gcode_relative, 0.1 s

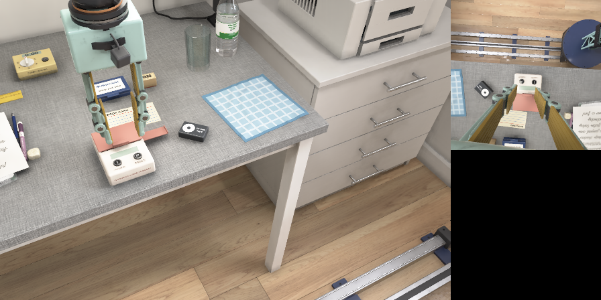R 613 353 865, 0 -2 -100, -100 9 0, 51. Camera 486 -282 1439, 35 60 -72, 88 -47 3

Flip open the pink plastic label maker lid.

G91 G1 X-1.2 Y6.3 Z-8.6 A0.0 B-0.2 C0.7 S51.4
